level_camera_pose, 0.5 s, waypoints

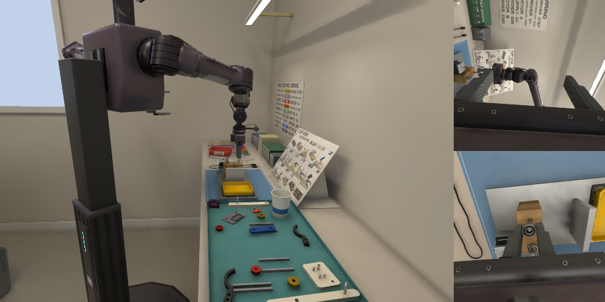R 69 361 1269, 0 100 0, 8 0 -100, 20. L -335 108 1447, 100 0 4, 0 -100 0, 110. Base. Camera 1349, 0 26 97, 100 -2 0
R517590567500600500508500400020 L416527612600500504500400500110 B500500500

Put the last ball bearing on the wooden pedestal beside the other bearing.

R517593567500600500508500400014
